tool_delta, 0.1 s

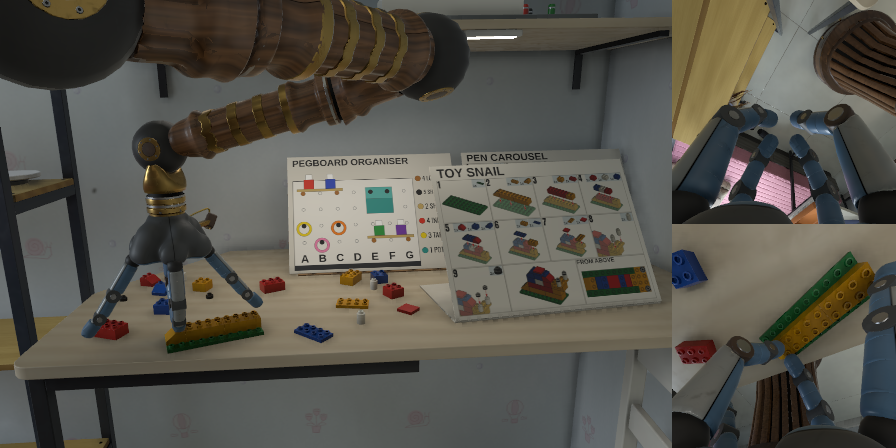R -271 329 748, 0 100 0, 40 0 -92, 7, tips 0 -13 178, 134 0 168, 0 14 178, -131 0 169. L -801 79 756, 0 100 0, 99 0 -17, 30, tips 0 25 178, 25 0 178, 0 -25 178, -25 0 178. Camera 374, 0 23 97, 100 2 0

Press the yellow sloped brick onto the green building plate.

R501500500500500500514t500490501i509500493m500508500r490500493 L501500500500500500501i500500500m500500500r500500500
